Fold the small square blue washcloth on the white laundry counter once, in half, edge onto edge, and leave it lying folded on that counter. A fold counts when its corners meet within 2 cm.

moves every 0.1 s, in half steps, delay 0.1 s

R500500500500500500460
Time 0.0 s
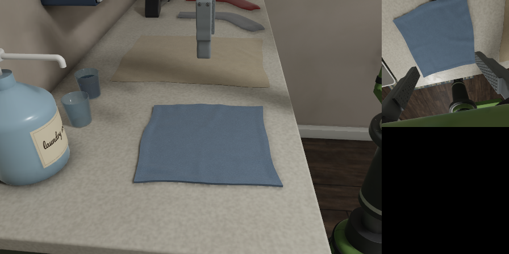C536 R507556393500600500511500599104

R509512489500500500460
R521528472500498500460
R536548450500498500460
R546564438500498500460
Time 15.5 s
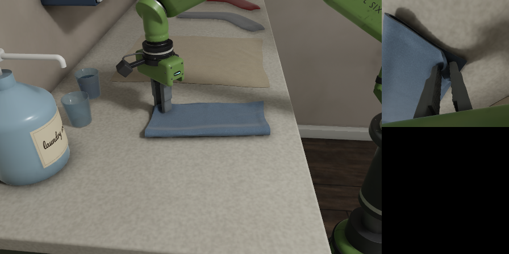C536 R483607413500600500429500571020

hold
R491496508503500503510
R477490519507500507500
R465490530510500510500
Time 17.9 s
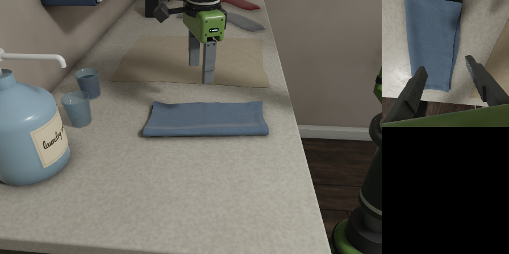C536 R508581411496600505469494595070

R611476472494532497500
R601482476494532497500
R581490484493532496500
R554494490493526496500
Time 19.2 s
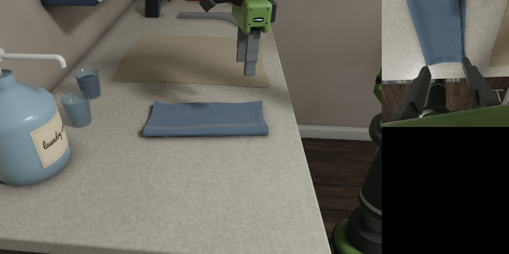C536 R526577407500600500487500599048

R407538518500468500500
R406540517500468500500
R409542517500468500500
R408546515501466501500
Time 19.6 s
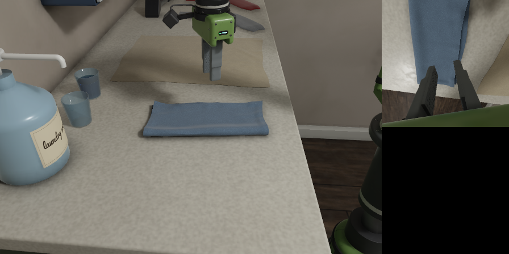C536 R509584410501600500465500594030

R409548517501466501500
R415548514501468501500
R426548515500468500500
R444546511499468501500
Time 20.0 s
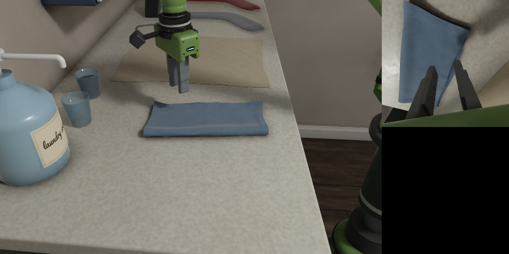C536 R491594413501600500445500584030

R463540507500470503500
R481538504500480503500
R493538501
R499534501
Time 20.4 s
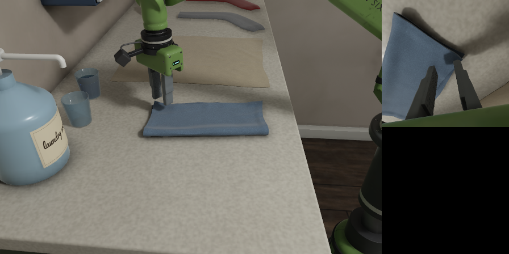C536 R483602414501600500430500571030

R500524500
R500518500
R501512499500500500490
R504510496500500500490
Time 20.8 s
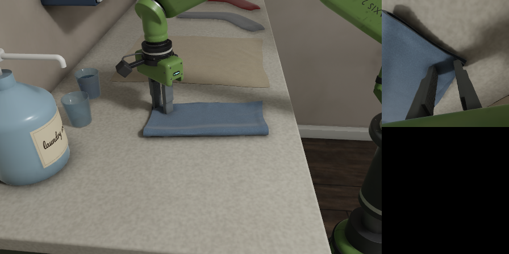C536 R483607415500600500429500571029

R509510492500500500490
hold
R503506497501500499511
R499504501
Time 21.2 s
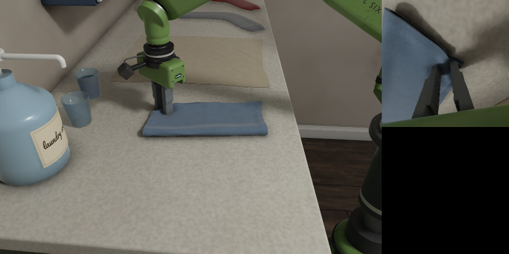C536 R483608414500600500429500571019

R496502504
R497504506499500499500
R498504504
R500492503
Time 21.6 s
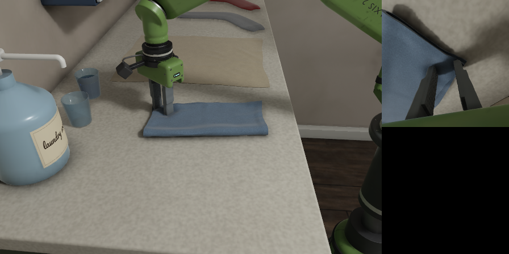C536 R483608414500600501429500571030

R501476501500502500540
R506458500500512500500
R513446496500524500500
R531436493500532500500
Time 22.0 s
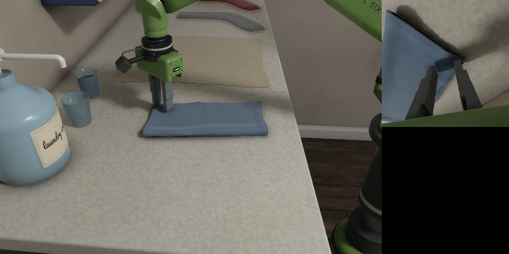C536 R483604414501600500431500573032

R553430489500534500500
R573430484500534500500
R584438481500532500500
R591446480501532499500
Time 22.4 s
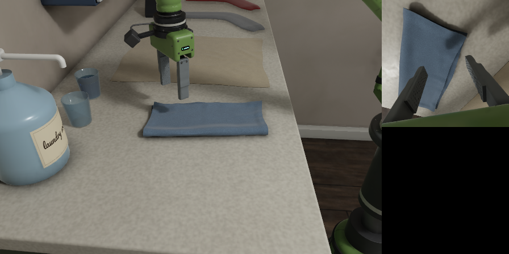C536 R492591412500600500449500586070

R594454480500532497500
R597460480499532499500
R601466482499534499500
R600472483499532499500
